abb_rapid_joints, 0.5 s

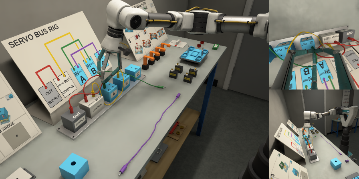R joints 83 17 -73 86 73 -88 20, 699 43 108, 20 19 -96, 68 68 28, 2, tips 0 -6 198, 6 5 195, -6 5 196. Torso joints 326. Base. Camera 215 673 610, 39 -72 -57, -88 -47 -1
MoveAbsJ [82.8,17.2,-72.6,86.0,72.8,-88.4,20.2], vmax, fine, tool0;
g_MoveTo 1.9;
Set_thumb [0.0,-5.9,198.0];
Set_index [6.3,4.7,195.3];
Set_middle [-6.5,5.2,195.5];
Set_torso [326.2];
Set_base [0.0,0.0,0.0];

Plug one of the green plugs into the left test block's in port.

MoveAbsJ [82.6,17.8,-72.5,87.0,72.8,-88.6,20.6], vmax, fine, tool0;
g_MoveTo 39.3;
Set_thumb [0.0,-28.6,199.0];
Set_index [24.5,13.1,200.6];
Set_middle [-23.7,12.7,200.7];
Set_base [0.2,-0.2,0.0];
